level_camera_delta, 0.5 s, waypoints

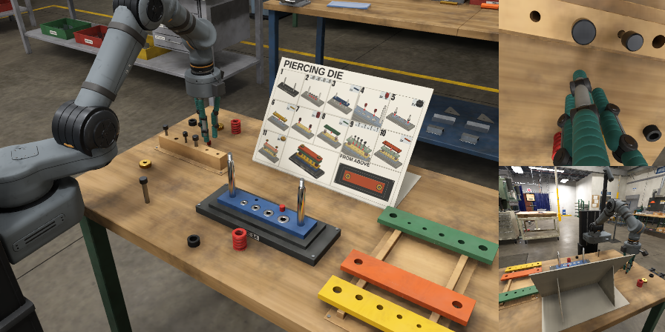R -144 642 1213, 0 100 1, -95 0 -30, 23. Base. Camera 686, -2 53 85, 100 3 0

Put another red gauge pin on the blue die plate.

R500520500500500500500
